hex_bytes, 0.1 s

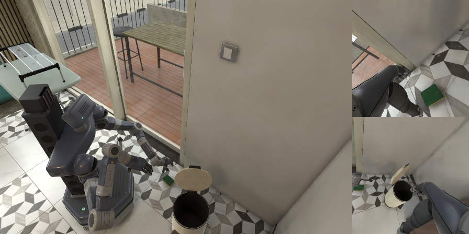R -179 975 651, 0 100 0, 99 0 12, 96, tips 15 -12 123, 21 106 124, 4 106 125, -13 107 122, -28 104 102. L -41 1501 1023, -1 100 0, -70 0 -71, 92, tips 15 7 124, 21 -100 126, 4 -101 125, -13 -101 121, -28 -100 105. Camera 1702, 1 66 75, 100 -2 0

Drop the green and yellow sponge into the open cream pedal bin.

7F77FE8798008008000008008008008008008008008008008008008008008008008037FC86D800800800094800800800800800800800800800800800800800800800
